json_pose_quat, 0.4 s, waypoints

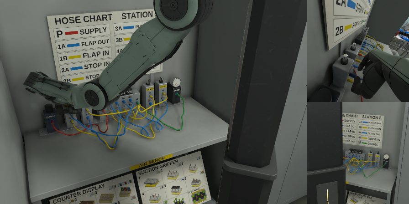R 658 -274 108, 21 -23 -95, -73 -68 0, 11, tips 22 35 128, 24 78 131, 8 53 89, -13 49 79. Base. Camera -57 642 733, 28 -84 -46, -95 -32 0
{"arm": {"position": [0.658, -0.274, 0.108], "rotation": [0.064, 0.905, -0.395, 0.143], "gripper": 0.011, "thumb": [0.022, 0.035, 0.128], "index": [0.024, 0.078, 0.131], "middle": [0.008, 0.053, 0.089], "ring": [-0.013, 0.049, 0.079]}, "base": [0.000, 0.000, 0.000]}

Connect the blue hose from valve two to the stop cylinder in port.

{"arm": {"position": [0.622, -0.251, 0.132], "rotation": [0.055, 0.926, -0.343, 0.151], "gripper": 0.013, "thumb": [0.022, 0.034, 0.128], "index": [0.023, 0.079, 0.131], "middle": [0.008, 0.053, 0.090], "ring": [-0.013, 0.048, 0.079]}}
